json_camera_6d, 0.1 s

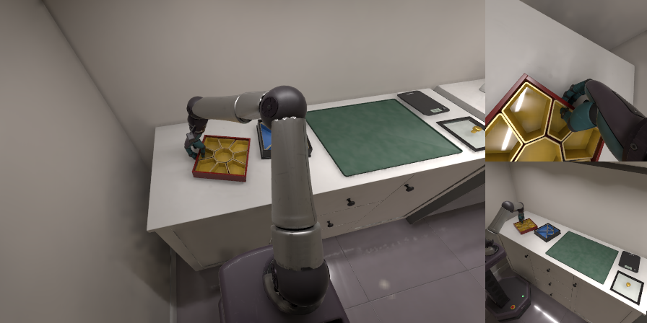R -173 -27 832, 40 61 68, -91 19 37, 11, tips 18 46 119, 24 72 126, 6 72 126, -10 40 66, -21 39 60. Base. Camera 652, 0 -63 -77
{"arm": {"position": [-0.173, -0.027, 0.832], "rotation": [-0.098, 0.772, -0.629, -0.910, 0.187, 0.371], "gripper": 0.011, "thumb": [0.018, 0.046, 0.119], "index": [0.024, 0.072, 0.126], "middle": [0.006, 0.072, 0.126], "ring": [-0.010, 0.040, 0.066], "little": [-0.021, 0.039, 0.060]}, "base": [0.000, 0.000, 0.000]}

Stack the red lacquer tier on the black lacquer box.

{"arm": {"position": [-0.176, -0.029, 0.830], "rotation": [-0.103, 0.768, -0.632, -0.886, 0.218, 0.410], "gripper": 0.000, "thumb": [0.023, 0.076, 0.097], "index": [0.023, 0.065, 0.125], "middle": [0.006, 0.065, 0.125], "ring": [-0.010, 0.040, 0.066], "little": [-0.021, 0.039, 0.059]}, "base": [0.000, 0.000, 0.000]}
